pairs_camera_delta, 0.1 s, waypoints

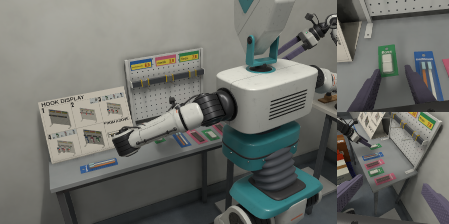R 523 -259 1358, -72 51 47, 22 -48 85, 128. L -16 99 1444, -27 39 88, 89 -25 38, 53. Base. Camera 804, -6 -89 -45

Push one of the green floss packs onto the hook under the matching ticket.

R: position x=+0 y=+0 z=+0 | L: position x=-4 y=-2 z=+4 rotation rx=+0.5 ry=-0.1 rz=-0.2 | base forward=+0 left=+0 turn_left=+0.0
